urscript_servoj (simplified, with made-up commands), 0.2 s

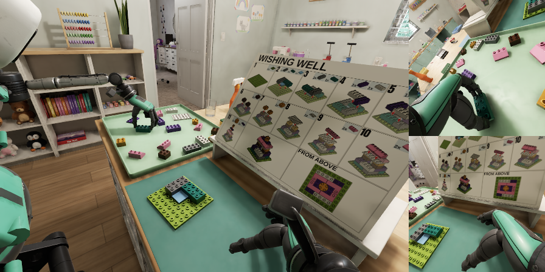R joints 91 108 -84 125 -51 32 -172, 462 -292 64, 0 70 -72, 100 0 0, 96, tips 15 -12 123, 21 106 124, 4 106 125, -13 107 122, -28 104 102. L joints 89 78 -70 101 102 -57 -26, 564 320 30, 0 0 -100, -72 70 0, 55, tips 15 2 124, 24 -68 126, 6 -69 126, -10 -40 66, -22 -39 60. Torso joints 106. Camera 222 -382 393, 62 62 -48, 72 -70 4
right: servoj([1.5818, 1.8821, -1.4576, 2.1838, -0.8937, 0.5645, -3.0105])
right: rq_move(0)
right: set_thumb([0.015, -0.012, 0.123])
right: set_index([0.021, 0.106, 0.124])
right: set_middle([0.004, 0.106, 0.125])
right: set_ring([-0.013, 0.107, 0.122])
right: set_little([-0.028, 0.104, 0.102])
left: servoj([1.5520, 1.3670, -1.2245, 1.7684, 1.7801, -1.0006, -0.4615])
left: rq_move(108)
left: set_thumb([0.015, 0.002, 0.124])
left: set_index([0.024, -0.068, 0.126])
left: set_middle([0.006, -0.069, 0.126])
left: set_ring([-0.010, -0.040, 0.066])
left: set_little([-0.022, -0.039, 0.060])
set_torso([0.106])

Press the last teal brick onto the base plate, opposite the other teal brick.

right: servoj([1.5799, 1.8793, -1.4526, 2.1845, -0.9002, 0.5645, -3.0016])
left: servoj([1.5453, 1.3673, -1.2290, 1.7634, 1.7840, -0.9944, -0.4709])
left: rq_move(126)
left: set_thumb([0.015, -0.002, 0.124])
left: set_index([0.023, -0.067, 0.125])
left: set_middle([0.006, -0.063, 0.125])
left: set_little([-0.021, -0.039, 0.060])
